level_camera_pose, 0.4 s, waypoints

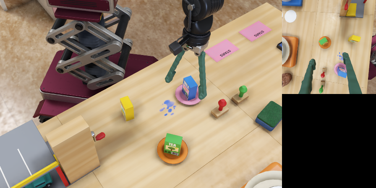R 114 707 571, -8 98 -18, -80 4 60, 96. Camera 925, -2 79 61, 100 2 0
R529677393492598482420504560096

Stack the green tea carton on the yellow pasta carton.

R523688375491596472407502537096
